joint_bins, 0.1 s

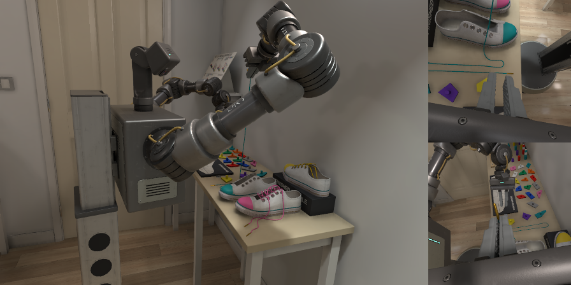R joints 137 39 -82 103 -47 43 -65, 423 -59 508, 12 80 -59, 99 -12 4, 2. L joints 118 46 -101 109 -60 44 61, 464 179 214, -19 -56 -81, -95 32 0, 12. Torso joints 609. Base. Camera -154 -898 507, 45 86 -25, 89 -46 4

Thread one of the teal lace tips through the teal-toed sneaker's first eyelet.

130 129 130 120 127 134 128 0 128 128 128 128 128 128 128 29 128 128 128 128
